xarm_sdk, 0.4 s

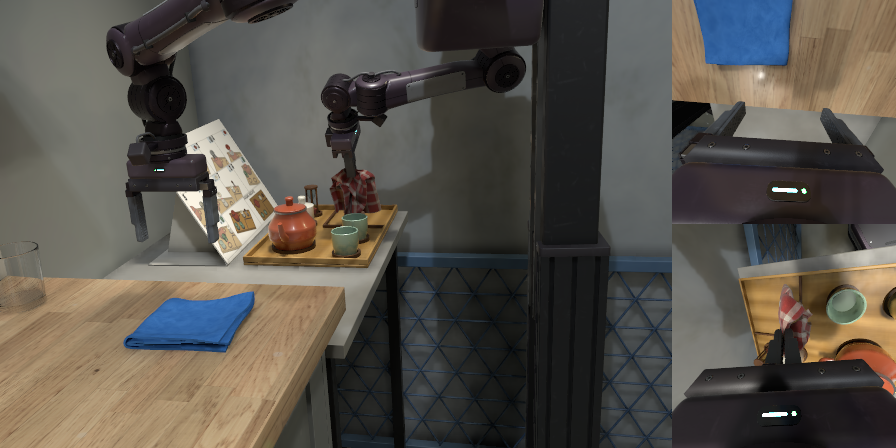R 312 -381 157, -4 -37 -93, 9 92 -37, 3. L 511 229 209, 0 0 -100, 99 -10 0, 110. Base. Camera 111 1169 515, 15 -94 -30, -99 -14 -7
right.set_servo_cartesian([312.3, -381.1, 157.3, -158.1, 0.0, 174.3])
right.set_gripper_position(22)
left.set_servo_cartesian([511.4, 228.7, 208.6, 179.9, 0.1, 84.2])
left.set_gripper_position(847)
base.move(0.0, 0.0, 0.0)

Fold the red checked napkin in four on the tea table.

right.set_servo_cartesian([312.4, -381.1, 157.3, -158.1, 0.0, 174.3])
right.set_gripper_position(20)
left.set_servo_cartesian([511.5, 228.6, 208.6, 179.8, 0.2, 84.2])
